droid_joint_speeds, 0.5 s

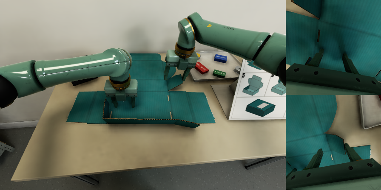R joints 102 22 -93 66 -119 100 -167, 634 -140 61, 0 7 -100, -1 -100 -7, 70. L joints 92 23 -88 94 112 -106 104, 521 76 15, 0 0 -100, 0 -100 0, 60. Torso joints 207. Base. Head 0 50. Camera 201 0 455, 64 0 -77, 0 -100 0

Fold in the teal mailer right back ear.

[0.03, -0.10, 0.01, -0.03, -0.01, 0.03, 0.16, 0.37, 0.00, 0.00, 0.00, 0.00, 0.00, 0.00, 0.00, 0.45, 0.000, 0.000, 0.000, 0.000, 0.00, 0.00]
